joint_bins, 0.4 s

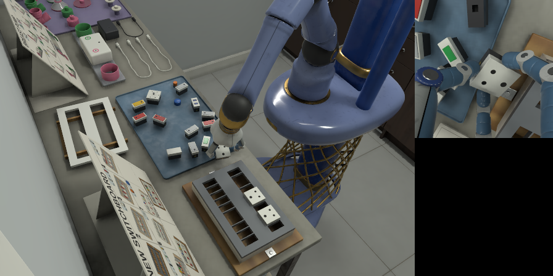R joints -17 31 4 108 -22 55 -44, 455 73 76, -9 -32 -94, 18 93 -33, 36, tips 0 -14 146, 28 15 147, -28 16 146. Torso joints 523. Base. Camera 891 677 927, -36 -57 -74, -87 49 5

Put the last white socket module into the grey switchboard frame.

131 119 130 118 146 145 137 39 128 128 128 127 128 127 128 128 128 128 128 128 128
